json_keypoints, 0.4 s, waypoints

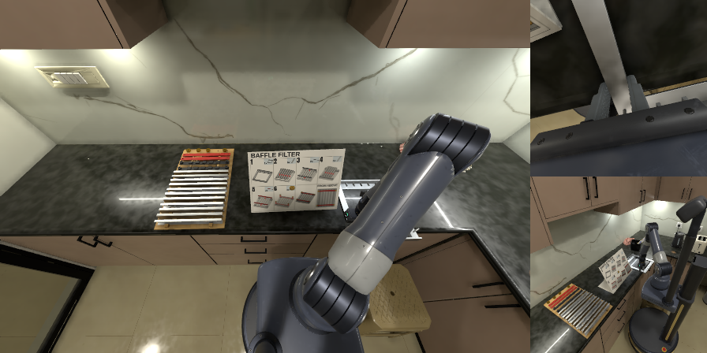R 347 -242 16, 1 0 -100, 2 -100 0, 28. Base. Head 0 52. Camera 17 152 787, 62 0 -78, 0 -100 0
{"arm": {"points": [345.7, -242.1, 136.0, 346.1, -218.2, 16.0, 347.0, -266.4, 16.1]}, "base": [0.0, 0.0, 0.000], "head": [0.000, 0.899]}

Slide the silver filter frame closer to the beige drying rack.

{"arm": {"points": [339.5, -237.5, 135.6, 339.5, -227.0, 15.6, 339.5, -248.2, 15.6]}, "base": [0.1, -0.4, 0.000], "head": [-0.007, 0.883]}
